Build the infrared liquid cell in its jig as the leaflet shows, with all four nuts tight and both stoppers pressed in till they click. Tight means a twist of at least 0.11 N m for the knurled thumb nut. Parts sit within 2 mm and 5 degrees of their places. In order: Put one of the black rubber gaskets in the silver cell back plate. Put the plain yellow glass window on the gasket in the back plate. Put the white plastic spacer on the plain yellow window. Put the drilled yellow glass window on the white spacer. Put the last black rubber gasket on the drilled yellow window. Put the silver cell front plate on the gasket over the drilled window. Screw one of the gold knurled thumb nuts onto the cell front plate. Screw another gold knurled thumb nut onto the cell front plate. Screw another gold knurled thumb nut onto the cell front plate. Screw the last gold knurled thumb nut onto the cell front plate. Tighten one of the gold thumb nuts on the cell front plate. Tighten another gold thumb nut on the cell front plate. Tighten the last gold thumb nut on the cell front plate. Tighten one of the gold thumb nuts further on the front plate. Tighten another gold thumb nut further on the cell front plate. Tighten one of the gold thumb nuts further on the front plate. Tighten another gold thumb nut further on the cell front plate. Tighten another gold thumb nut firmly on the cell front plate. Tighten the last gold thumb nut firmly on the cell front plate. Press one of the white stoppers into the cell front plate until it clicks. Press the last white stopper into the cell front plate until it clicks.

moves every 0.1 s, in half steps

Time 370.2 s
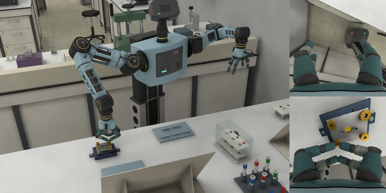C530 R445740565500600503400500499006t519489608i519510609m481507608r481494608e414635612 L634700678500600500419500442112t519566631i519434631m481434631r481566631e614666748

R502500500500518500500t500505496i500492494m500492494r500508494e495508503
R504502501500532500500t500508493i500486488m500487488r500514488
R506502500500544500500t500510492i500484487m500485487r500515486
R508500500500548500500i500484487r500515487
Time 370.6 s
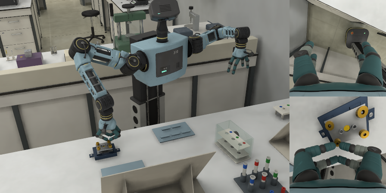C530 R445740565500600503401500513005t519489608i519510609m481505608r481495608e414636612 L634700678500600500419500442112t519566631i519434631m481434631r481566631e614666748

R509500498500550500500
R507500498500552500500
R507500498500552500500
R507500498500552500500
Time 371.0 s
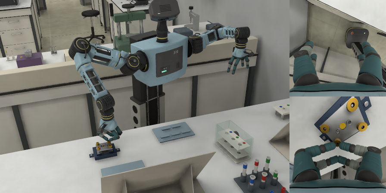C530 R447740565501600503408500540005t519489608i519510609m481505608r481496608e414636611 L634700678500600500419500442112t519566631i519434631m481434631r481566631e614666748

R507500496500552498500
R505500495500552498500
R505500495500552500500
R505500495500552500500
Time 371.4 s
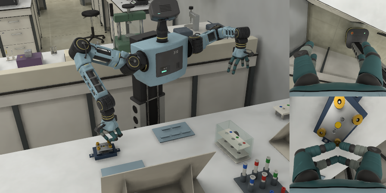C530 R448740564502600503423500564005t519489608i519510609m481505608r481496608e414636610 L634700678500600500419500442112t519566631i519434631m481434631r481566631e614666748

R505500495500552500500
R504500493498552500500
R504500493498550500500
R504500493500550500500
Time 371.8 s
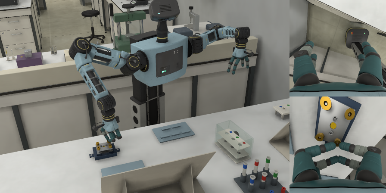C530 R449740563503600502444500583005t519489608i519510609m481505608r481496608e415635610 L634700678500600500419500442112t519566631i519434631m481434631r481566631e614666748

R502500492500552500500
R502500492500552500500e499504498
R502500492500552500500
R500500492500550500500
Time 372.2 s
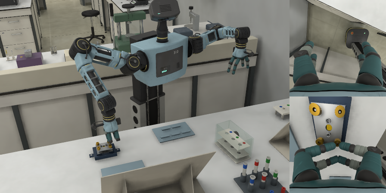C530 R449740562503600501470500595005t519489608i519510609m481505608r481496608e415636609 L634700678500600500419500442112t519566631i519434631m481434631r481566631e614666748

R500500494500540500500
R499500496500530500500
R499500498500522500500
R499500498500520500500
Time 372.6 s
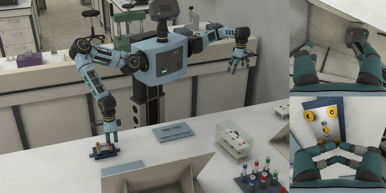C530 R450740561503600500489500599005t519489608i519510609m481505608r481496608e415636608 L634700678500600500419500442112t519566631i519434631m481434631r481566631e614666748

R499500498498518500500
R499500498498518500500
R500500502500498500500
hold
